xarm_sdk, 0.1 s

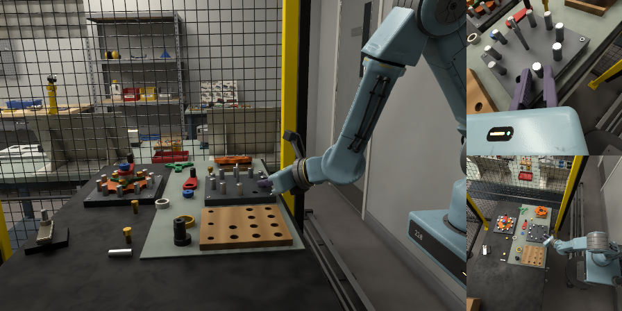R 562 -84 34, 71 -61 -36, -65 -76 0, 21. Base. Camera 685 692 318, -5 -96 -27, -100 6 -3
arm.set_servo_cartesian([562.3, -83.6, 34.4, -179.4, -68.9, -41.1])
arm.set_gripper_position(245)
base.move(0.0, 0.0, 0.0)

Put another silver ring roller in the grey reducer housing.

arm.set_servo_cartesian([558.1, -79.5, 47.4, -179.4, -68.9, -41.6])
